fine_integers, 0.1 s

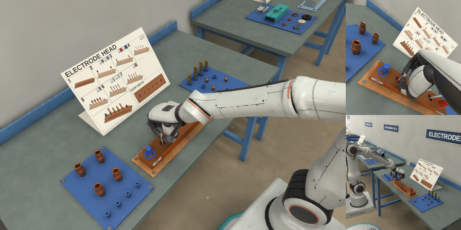R 553 126 58, 9 3 -100, 99 10 9, 0, tips 24 53 154, 26 78 157, 9 62 94, -15 59 84, -31 58 76. Base. Camera 46 449 826, 54 -41 -73, -66 -75 -7
55333,12649,5845,20707,22986,1345,0,2391,5285,15449,2608,7811,15683,934,6230,9396,-1453,5874,8400,-3073,5776,7612,0,0,0

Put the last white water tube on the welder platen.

55296,12633,5825,20782,22906,1322,43,2391,5031,15451,2558,8118,15682,923,6233,9469,-1400,5841,8418,-3004,5767,7614,14,-19,-3
